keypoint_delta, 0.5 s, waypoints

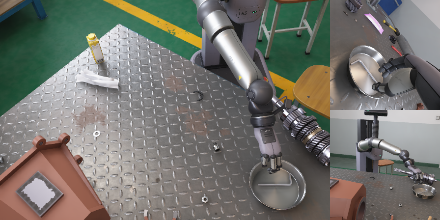R 224 858 431, 3 98 -20, 14 -20 -97, 24, tips 13 21 105, 21 59 106, 6 57 106, -8 34 54. Camera 930, -6 80 59, 100 8 0

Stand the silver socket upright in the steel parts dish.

R372503584496501544496505502t500490499i499508499m499511499r500500501
